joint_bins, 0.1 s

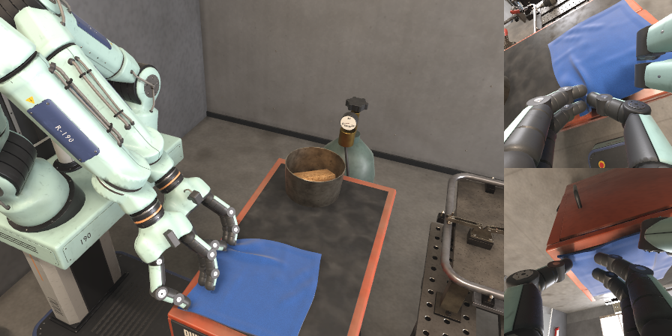R joints -20 20 -14 141 -122 22 41, 516 -202 28, 49 0 -87, 30 94 16, 35, tips 0 -38 176, 15 20 178, -15 18 178. L joints -91 62 -53 127 -43 1 168, 506 -69 24, 64 5 -76, -23 -94 -26, 0, tips 0 9 171, 15 -10 174, -15 -13 175. Torso joints 530. Camera 827 -611 701, -34 73 -59, 91 42 0

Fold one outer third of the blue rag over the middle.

127 128 126 127 132 127 125 51 128 127 128 128 127 128 128 127 128 128 128 128 128 128 128 128 1 128 126 128 128 130 128 128 128 128 128
